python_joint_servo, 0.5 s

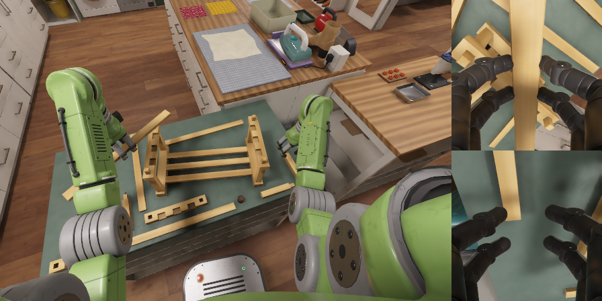R joints 24 1 43 63 134 135 12, 506 -361 90, 5 7 -100, -10 99 6, 36, tips 18 -26 146, 18 26 147, -18 26 147, -18 -26 146. L joints 5 -12 90 43 108 159 -34, 516 245 259, 7 4 -100, 74 67 8, 21, tips 19 18 146, 18 -19 146, -18 -19 146, -18 18 145. Torso joints 761. Base. Camera 103 -14 794, 54 -10 -84, -19 -98 0
right.servo_j([0.413, 0.023, 0.756, 1.098, 2.347, 2.358, 0.203])
right.gripper.move(0.036)
right.move_thumb(0.018, -0.026, 0.146)
right.move_index(0.018, 0.026, 0.147)
right.move_middle(-0.018, 0.026, 0.147)
right.move_ring(-0.018, -0.026, 0.146)
left.servo_j([0.092, -0.204, 1.573, 0.744, 1.884, 2.783, -0.598])
left.gripper.move(0.021)
left.move_thumb(0.019, 0.018, 0.146)
left.move_index(0.018, -0.019, 0.146)
left.move_middle(-0.018, -0.019, 0.146)
left.move_ring(-0.018, 0.018, 0.145)
torso.move(0.761)
base.move(0.000, 0.000, 0.000)

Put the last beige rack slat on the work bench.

right.servo_j([0.413, 0.018, 0.770, 1.087, 2.349, 2.353, 0.207])
left.servo_j([0.378, -0.169, 1.415, 0.778, 2.101, 2.609, -0.378])
left.gripper.move(0.006)
left.move_thumb(0.019, -0.013, 0.130)
left.move_index(0.018, 0.022, 0.121)
left.move_middle(-0.018, 0.022, 0.121)
left.move_ring(-0.018, -0.022, 0.121)
